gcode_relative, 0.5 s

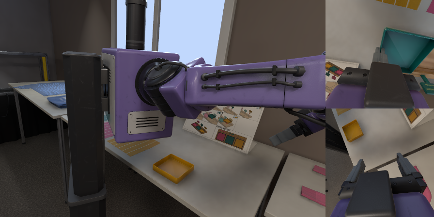R 470 -278 246, -11 63 -77, 99 17 0, 94. L 324 372 84, 0 0 -100, -43 90 0, 2. Base. Camera -112 -601 473, 40 87 -29, 92 -40 8

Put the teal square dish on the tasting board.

T2 G91 G1 X-28.7 Y100.2 Z-0.9 A0.0 B0.0 C0.0 S0.0
